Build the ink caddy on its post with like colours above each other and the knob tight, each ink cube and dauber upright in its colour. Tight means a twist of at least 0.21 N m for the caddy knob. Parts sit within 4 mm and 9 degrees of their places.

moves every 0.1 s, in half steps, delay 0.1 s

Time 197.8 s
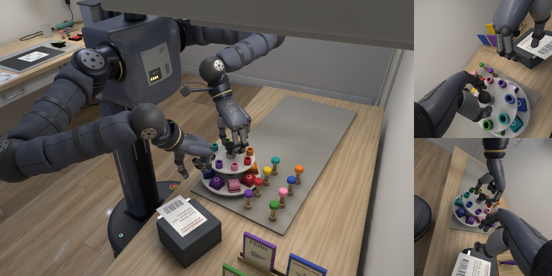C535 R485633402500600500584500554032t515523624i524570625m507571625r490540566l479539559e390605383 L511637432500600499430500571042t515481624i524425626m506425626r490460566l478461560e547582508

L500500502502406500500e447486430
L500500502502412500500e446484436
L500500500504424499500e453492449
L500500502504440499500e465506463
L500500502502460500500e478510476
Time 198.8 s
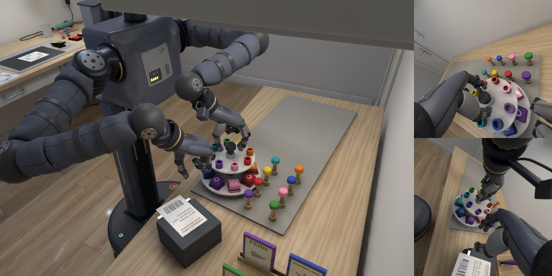C535 R485633402500600500584500554032t515523624i524570625m507571625r490540566l479539559e391605383 L511637432500600500401500485042t515481624i524425626m506425626r490460566l478461560e533581492

Lt500496501i500505500m500505500
Li500506500m500506500
L500500502t500495500i500506500m500506500
Lt500494500i500506500m500506500
Lt500494500i500506500m500506500
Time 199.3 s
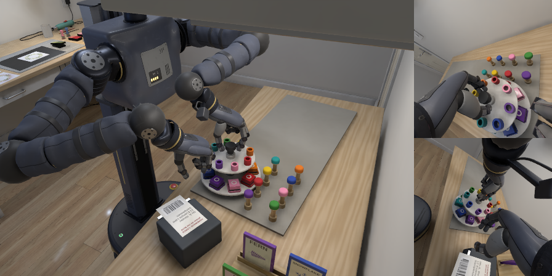C535 R485633402500600500584500554032t515523624i524570625m507571625r490540566l479539559e391605383 L511637432500600500401500485029t515476625i524432626m506432626r490460566l478461560e533581492

Lt500499500i500506500m500506500
Lt500496499i500503499m500502499
Lt501487497i499506498m500505498r500500498l501499498
Lt502479494i498509497m500508496r500500497
Lt502477493i498510497m499509496l501500497
Li498511497m499510496r500500497l501500497
Lr500500497
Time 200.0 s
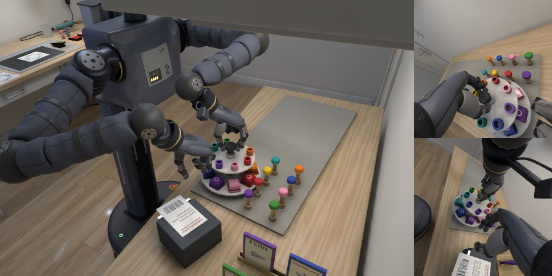C535 R485633402500600500584500554032t515523624i524570625m507571625r490540566l479539559e391605383 L511637432500600500401500485024t515474624i524434626m506435625r490460563l479461557e533581492

Li499512497r500500497l500500498
L500498500500504500500r500500497l500500498
L500498500500510500500
L500498500500520500500i498512496r500499497l500499498
L500498500500528500500
